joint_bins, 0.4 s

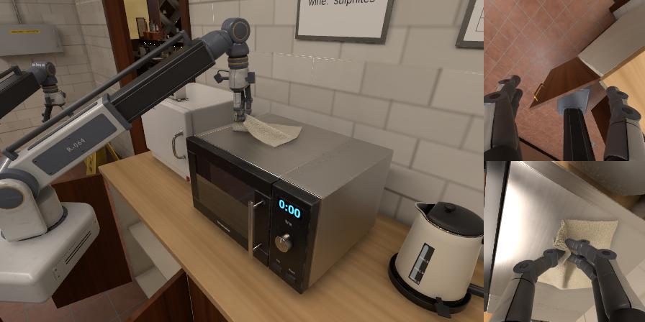R joints 62 118 255 0 -114 -46, 343 -712 1252, 4 -7 -100, 96 -27 5, 0, tips 0 -7 145, 12 8 146, -12 8 146. L joints 0 105 234 0 -105 90, 683 169 1098, 0 0 -100, 0 -100 0, 126, tips 0 75 145, 12 -74 147, -12 -74 147. Torso joints 668. Camera -491 -765 1520, 89 6 -46, 6 -100 -1

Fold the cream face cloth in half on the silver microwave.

120 122 138 128 139 136 0 128 128 128 128 128 128 128 128 128 128 128 128 128 128 128 255 128 128 128 128 128 128 128 128 128 128
